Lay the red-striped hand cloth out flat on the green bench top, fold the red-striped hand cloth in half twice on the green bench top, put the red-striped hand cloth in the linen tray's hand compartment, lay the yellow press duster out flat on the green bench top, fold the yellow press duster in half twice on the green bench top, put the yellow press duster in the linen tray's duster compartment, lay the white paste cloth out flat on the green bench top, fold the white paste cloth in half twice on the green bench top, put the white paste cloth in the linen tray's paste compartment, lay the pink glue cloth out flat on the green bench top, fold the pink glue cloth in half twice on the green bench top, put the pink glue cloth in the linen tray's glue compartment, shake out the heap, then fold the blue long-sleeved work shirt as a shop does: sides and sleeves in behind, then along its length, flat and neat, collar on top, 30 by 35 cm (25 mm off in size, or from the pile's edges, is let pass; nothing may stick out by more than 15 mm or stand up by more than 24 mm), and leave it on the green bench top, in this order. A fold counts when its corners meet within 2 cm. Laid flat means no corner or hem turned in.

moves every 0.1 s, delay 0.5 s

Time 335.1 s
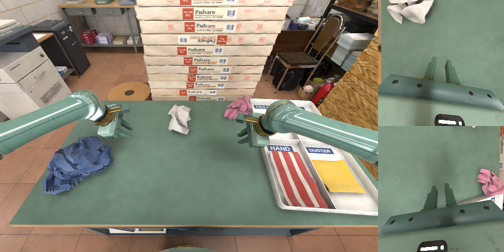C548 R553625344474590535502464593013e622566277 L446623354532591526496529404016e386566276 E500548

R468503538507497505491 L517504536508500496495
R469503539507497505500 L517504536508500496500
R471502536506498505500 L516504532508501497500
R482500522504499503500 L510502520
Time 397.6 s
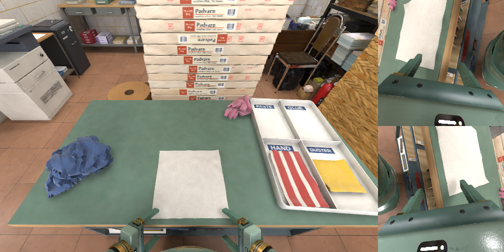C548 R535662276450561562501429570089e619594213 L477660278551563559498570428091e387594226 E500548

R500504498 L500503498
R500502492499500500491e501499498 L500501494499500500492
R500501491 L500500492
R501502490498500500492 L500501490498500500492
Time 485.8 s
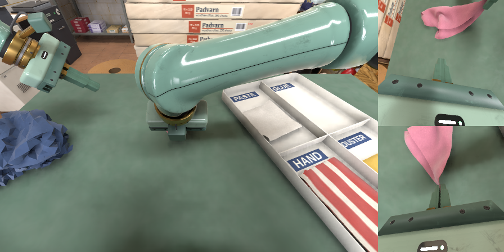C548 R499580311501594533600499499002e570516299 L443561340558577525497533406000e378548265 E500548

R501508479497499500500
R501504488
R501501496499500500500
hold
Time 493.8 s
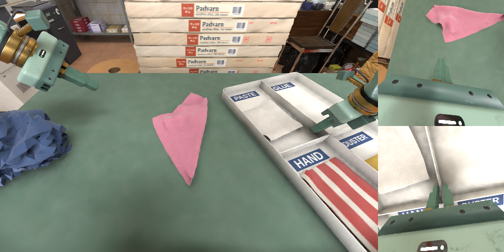C548 R603592329492597524594499534006e639540250 L443560339558577525497533406000e378547265 E500548

hold
R503499502501502500500
R507499505501503500500
R510499506500504500500
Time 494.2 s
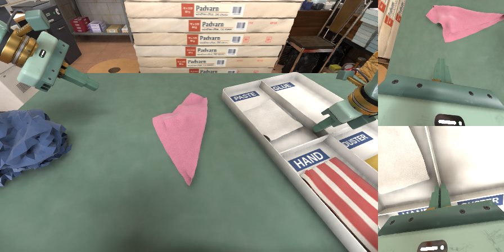C548 R603592329492597524594499534002e639540250 L443560339558577525497533406000e378547265 E500548

R510500506500504500500
R509499506500504500500
R509499506500504500500
R509499506501505500500
R510499506501505500500
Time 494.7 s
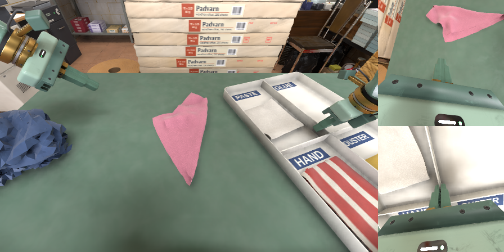C548 R606592330493597524595499532002e639541250 L443560339558577525497533406000e378547265 E500548

R510499506500505500500
R509499506500504499500
R509499505500504499500
R510499505500505500500
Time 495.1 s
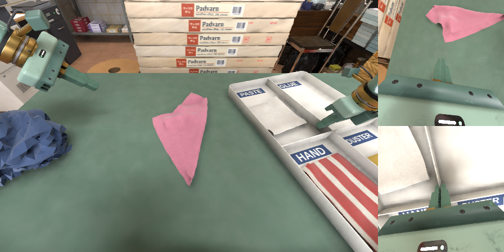C548 R609592333493597525596499528003e639541251 L443560339558577525497533406000e378547265 E500548

R510499505500505500500
R510499505500505500500
R510499504501504500500
R510499504501505500500
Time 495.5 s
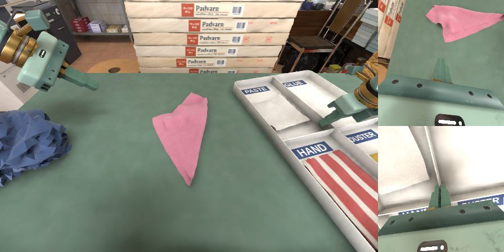C548 R613592336495597525597499523003e638541252 L443560339558577525497533406000e378547265 E500548

R510499504500505500500
R510499505500505500500
R511500504500505500500
R510500504501505500500
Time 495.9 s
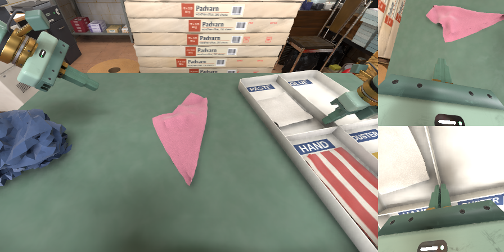C548 R617592338496597525598499519003e638541253 L443560339558577525497533406000e378547265 E500548

R510500504501505499500
R510500504500505499500
R511500504500505500500
R510499504500505500500
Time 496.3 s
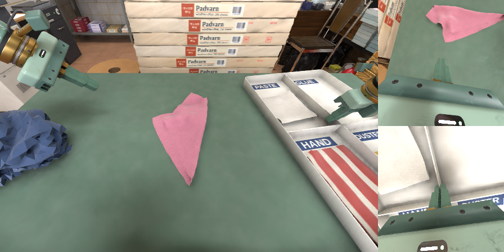C548 R621592340497597525599499514003e637541254 L443560339558577525497533406000e378547265 E500548

R510499504500505500500
R510499504500505500500
R510499503500505500500e499496502
R510499502500505499500
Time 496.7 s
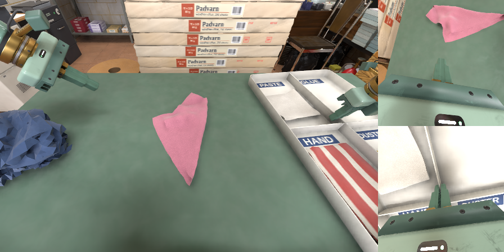C548 R625592341498597526599499511002e637541255 L443560339558577525497533406000e378547265 E500548

R510500502500505499500
R511500503500505500500
R511500503500505500500
R511500503500505500500
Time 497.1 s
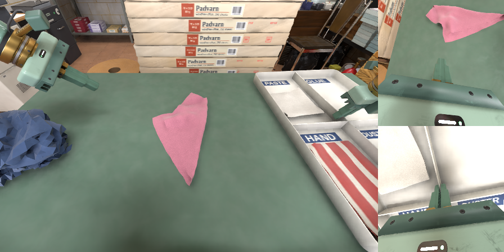C548 R630592343499597525600499505002e636541257 L443560339558577525497533406000e378547265 E500548

R511500503500505500500
R511500502500505499500
R511500502500505499500
R510500503500505500500
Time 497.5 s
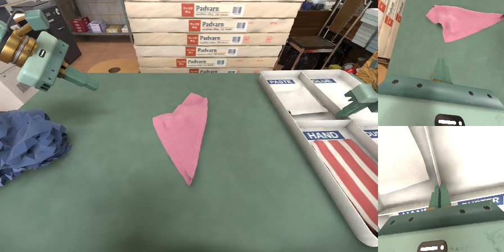C548 R634592345501597525600499501002e636540258 L443560339558577525497533406000e378547265 E500548

R506500502501504500500
hold
hold
R501500500500502500515
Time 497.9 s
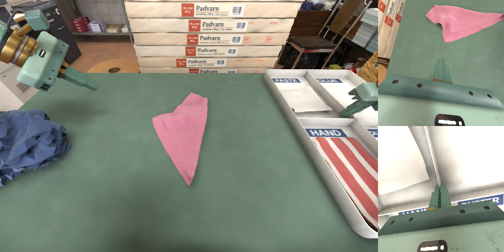C548 R638592346502597525600499497002e635540259 L443560339558577525498533406000e378547265 E500548

R501500500500502500507
hold
hold
R499498499501501500508
hold
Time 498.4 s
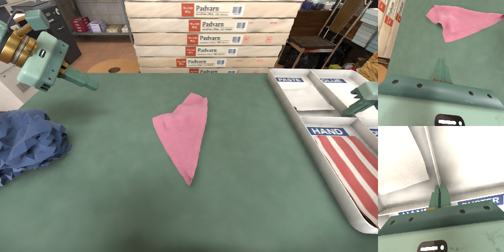C548 R640592347502597525600499494002e635540260 L443560339558577525497533406000e378547265 E500548

hold
hold
R500500500500500500508
hold
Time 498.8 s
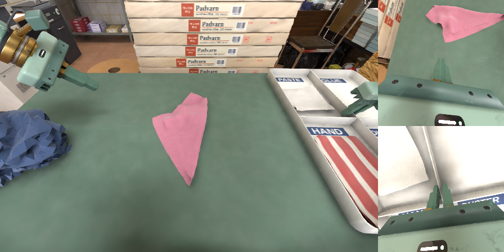C548 R640592347503597525600499493009e635540260 L443560339558577525497533406000e378547265 E500548

R500498499
R500490498
R500481496
R500476495
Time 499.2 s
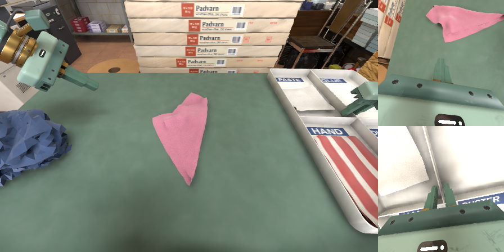C548 R640592347503597526600499492017e635540260 L443560339558577525497533406000e378547265 E500548

R501475495
R501476496
R497478496500498500500
R481484496500493500500
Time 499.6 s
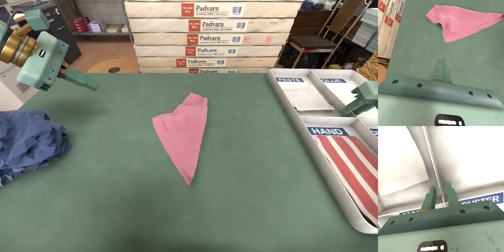C548 R640591346503597526600499492025e635540259 L443560339558577525497533406000e378547265 E500548

R464491497500487500503
R456493497499483500500
R455494497499482500495
R455494496500482500500
